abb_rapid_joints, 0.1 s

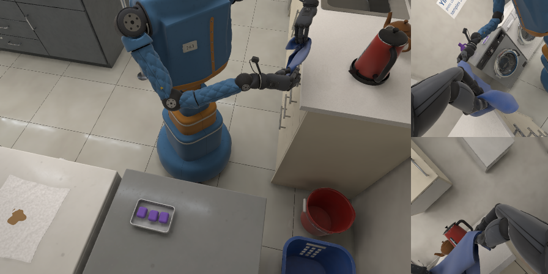R joints 42 -2 -60 89 -155 21 -90, 453 256 1099, -18 98 -12, 98 19 10, 0, tips 17 36 125, 24 51 125, 6 53 126, -13 48 121. L joints 65 121 -77 127 138 -43 -82, 295 432 1075, 26 -2 -97, -47 87 -15, 4, tips 17 -32 125, 24 -52 125, 6 -52 126, -13 -48 121. Torso joints 421. Camera 939 -480 1888, -45 28 -85, 54 84 -1
T_ROB_R: MoveAbsJ [42.3,-1.7,-60.4,89.4,-154.9,21.5,-89.8], vmax, fine, tool0;
T_ROB_R: g_MoveTo 0.0;
T_ROB_R: Set_thumb [16.6,36.2,125.1];
T_ROB_R: Set_index [23.8,50.6,125.0];
T_ROB_R: Set_middle [5.6,52.7,125.8];
T_ROB_R: Set_ring [-12.6,47.8,120.8];
T_ROB_L: MoveAbsJ [65.5,120.6,-76.6,127.4,138.3,-42.8,-82.3], vmax, fine, tool0;
T_ROB_L: g_MoveTo 3.6;
T_ROB_L: Set_thumb [16.9,-31.5,124.8];
T_ROB_L: Set_index [23.9,-51.5,125.3];
T_ROB_L: Set_middle [5.6,-51.7,125.5];
T_ROB_L: Set_ring [-12.7,-48.1,121.4];
Set_torso [421.3];

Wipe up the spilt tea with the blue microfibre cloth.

T_ROB_R: MoveAbsJ [49.6,-1.9,-65.5,88.3,-157.2,20.5,-82.6], vmax, fine, tool0;
T_ROB_R: g_MoveTo 0.6;
T_ROB_R: Set_thumb [19.6,61.5,116.0];
T_ROB_R: Set_index [23.0,38.8,120.5];
T_ROB_R: Set_middle [5.6,45.4,122.2];
T_ROB_R: Set_ring [-12.5,48.1,120.7];
T_ROB_L: MoveAbsJ [65.8,125.3,-82.1,131.7,133.0,-34.4,-87.3], vmax, fine, tool0;
T_ROB_L: g_MoveTo 0.0;
T_ROB_L: Set_thumb [18.9,-56.6,116.0];
T_ROB_L: Set_index [22.9,-37.8,120.3];
T_ROB_L: Set_middle [5.6,-45.2,121.9];
T_ROB_L: Set_ring [-13.1,-48.3,120.9];
